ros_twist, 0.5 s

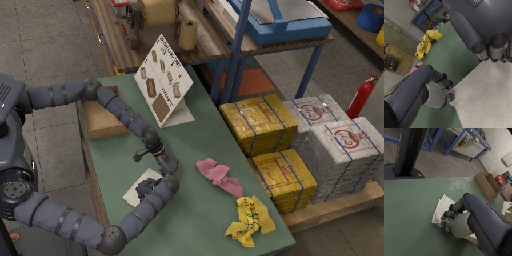R 517 -177 886, 4 3 -100, -58 82 1, 0, tips 15 34 125, 22 49 125, 4 47 125, -10 43 56, -22 42 51. L 639 -89 884, 6 6 -100, -57 82 1, 0, tips 16 -37 125, 25 -54 125, 8 -51 126, -10 -43 56, -22 -41 51. Base. Camera 226 -1037 2270, 33 62 -72, 93 -36 11

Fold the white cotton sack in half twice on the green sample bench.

right_twist: {linear: {x: 0.016, y: -0.024, z: -0.033}, angular: {x: 0.00, y: 0.00, z: 0.00}}
right_gripper: {position: 0.000}
right_thumb: {thumb_x: 0.000, thumb_y: 0.000, thumb_z: 0.000}
right_index: {index_x: 0.000, index_y: 0.000, index_z: 0.000}
right_middle: {middle_x: 0.000, middle_y: 0.000, middle_z: 0.000}
right_ring: {ring_x: 0.000, ring_y: 0.000, ring_z: 0.000}
right_little: {little_x: 0.000, little_y: 0.000, little_z: 0.000}
left_twist: {linear: {x: 0.015, y: -0.021, z: -0.033}, angular: {x: 0.00, y: 0.00, z: 0.00}}
left_gripper: {position: 0.000}
left_thumb: {thumb_x: 0.000, thumb_y: 0.000, thumb_z: 0.000}
left_index: {index_x: 0.000, index_y: 0.000, index_z: 0.000}
left_middle: {middle_x: 0.000, middle_y: 0.000, middle_z: 0.000}
left_ring: {ring_x: 0.000, ring_y: 0.000, ring_z: 0.000}
left_little: {little_x: 0.000, little_y: 0.000, little_z: 0.000}
cmd_vel: {linear: {x: 0.000, y: 0.000}, angular: {z: 0.000}}
